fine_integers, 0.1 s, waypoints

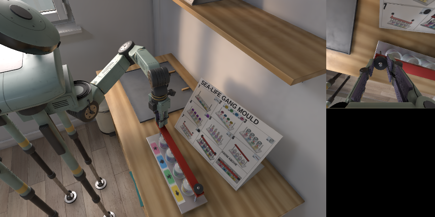R 536 -183 143, 0 0 -100, 29 -96 0, 31. Base. Camera 308 -754 853, 27 64 -72, 92 -40 -1
53644,-18295,14343,31047,4680,65,3060,0,0,0

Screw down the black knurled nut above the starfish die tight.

53644,-18294,14543,31022,4886,58,4280,-59,-7,1
